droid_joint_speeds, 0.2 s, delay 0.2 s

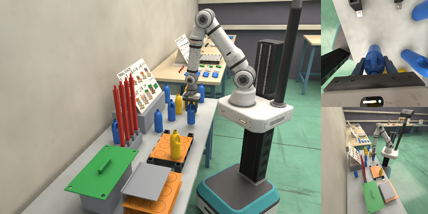R joints 57 32 142 1 6 87, 236 -267 131, 0 0 -100, 58 -82 0, 54. Torso joints 549. Base. Camera 1151 886 868, -45 -78 -43, -85 52 -5

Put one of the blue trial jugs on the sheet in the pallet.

[0.01, -0.55, 0.00, 0.00, 0.54, -0.60, 0.54, 0.000, 0.000, 0.000, 0.00]
